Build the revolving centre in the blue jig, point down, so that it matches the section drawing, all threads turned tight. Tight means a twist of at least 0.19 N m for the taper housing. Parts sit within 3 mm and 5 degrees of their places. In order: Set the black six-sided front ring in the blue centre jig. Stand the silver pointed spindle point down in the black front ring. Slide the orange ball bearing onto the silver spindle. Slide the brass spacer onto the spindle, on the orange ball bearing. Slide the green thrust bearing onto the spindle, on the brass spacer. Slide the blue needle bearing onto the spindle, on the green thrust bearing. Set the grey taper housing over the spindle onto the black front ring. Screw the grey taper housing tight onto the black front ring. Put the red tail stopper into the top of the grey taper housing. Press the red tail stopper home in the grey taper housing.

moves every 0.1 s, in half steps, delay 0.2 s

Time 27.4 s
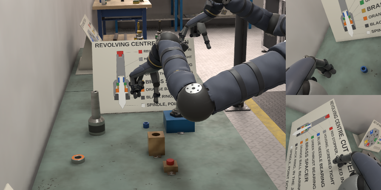C518 R549589685500600500413500549096t515488623i524605624m506606625r490540566l478539560e634575710 L497615600498600500573501432070t515496625i523411626m506411626r490459565l479461559e530588506

L416526435500480500500r500500501e509492472
L416526435500480500500
L418526436500480500500
L418526436500480500500
L416526435502480501500
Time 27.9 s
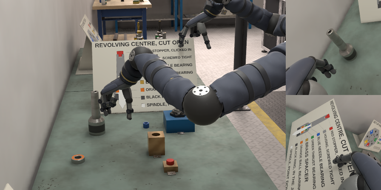C518 R549589685500600500413500549096t515488623i524605624m506606625r490540566l478539560e634575710 L474622582499600500585501447070t515496625i523411626m506411626r490460566l479461559e533587499

L417528437502480501500
L423530442500480500500
L433532449500480500500
L457538468500486500500
L479542485499494502500
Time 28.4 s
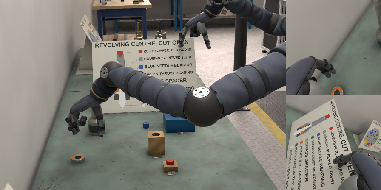C518 R549589685500600500413500549096t515488623i524605624m506606625r490540566l478539560e634575710 L452630565500600500593500464070t515496625i523411626m506411626r490460566l479461559e533588500

L495528497499498502500
L500508500
hold
hold
L500520500t500498500i500504500m500504500
